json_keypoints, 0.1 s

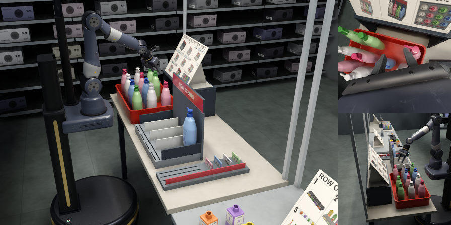R 493 113 1082, 49 29 -82, 53 -85 1, 50. Base. Camera -111 -1963 1799, 29 86 -43, 95 -32 -1
{"arm": {"points": [434.4, 77.5, 1180.4, 474.7, 142.7, 1081.6, 511.5, 83.2, 1082.1]}, "base": [0.0, 0.0, 0.000]}

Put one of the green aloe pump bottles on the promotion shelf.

{"arm": {"points": [437.7, 130.7, 1179.4, 478.4, 196.5, 1081.2, 514.9, 136.8, 1081.3]}, "base": [0.1, 0.2, 0.000]}
